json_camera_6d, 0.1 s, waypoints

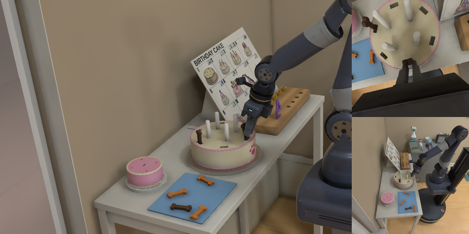R 227 43 1759, -19 81 56, 52 -40 76, 13. Base. Camera 1740, -11 -90 -41
{"arm": {"position": [0.227, 0.043, 1.759], "rotation": [-0.832, -0.435, 0.343, 0.520, -0.397, 0.757], "gripper": 0.013}, "base": [0.000, 0.000, 0.000]}

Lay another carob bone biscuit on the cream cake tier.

{"arm": {"position": [0.229, 0.046, 1.760], "rotation": [-0.821, -0.482, 0.307, 0.518, -0.402, 0.755], "gripper": 0.012}, "base": [0.000, 0.000, -0.001]}
